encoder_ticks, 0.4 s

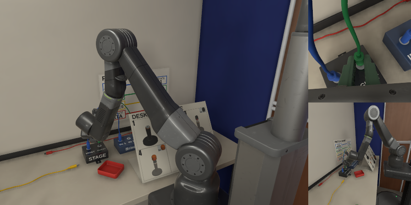R joints -33 50 104 -91 35 140, 594 191 94, 62 -29 -73, -42 -91 0, 14. Torso joints 538. Base. Camera -358 388 631, 83 -45 -34, -48 -88 1
1676,2615,3232,1009,2451,3644,14,538,0,0,2048

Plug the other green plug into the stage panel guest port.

1677,2619,3232,1005,2449,3649,7,538,0,0,2048
